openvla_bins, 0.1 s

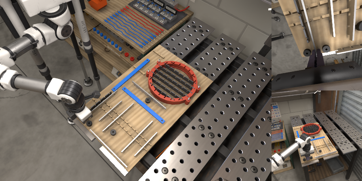R -226 122 892, -2 52 85, 72 60 -35, 4. Base. Camera 859, 1 -52 -85

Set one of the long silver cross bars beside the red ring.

128 128 128 128 128 128 1 128 128 128
